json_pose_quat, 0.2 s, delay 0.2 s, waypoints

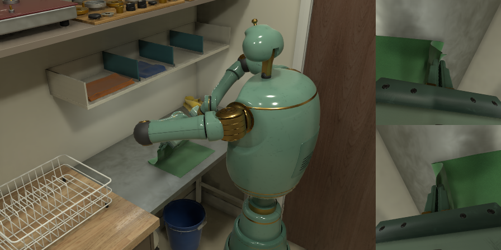R 484 -116 975, 54 0 -84, -84 0 -54, 3. L 486 118 974, 54 0 -84, 84 0 54, 3. Base. Camera -546 1239 1919, 54 -69 -48, -79 -61 -1
{"right": {"position": [0.484, -0.116, 0.975], "rotation": [0.200, -0.677, 0.679, -0.202], "gripper": 0.003}, "left": {"position": [0.486, 0.118, 0.974], "rotation": [0.199, 0.679, 0.678, 0.199], "gripper": 0.003}, "base": [0.000, 0.000, 0.000]}

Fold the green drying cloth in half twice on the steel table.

{"right": {"position": [0.461, -0.116, 0.952], "rotation": [0.210, -0.674, 0.676, -0.212], "gripper": 0.004}, "left": {"position": [0.462, 0.119, 0.951], "rotation": [0.211, 0.675, 0.675, 0.212], "gripper": 0.005}}
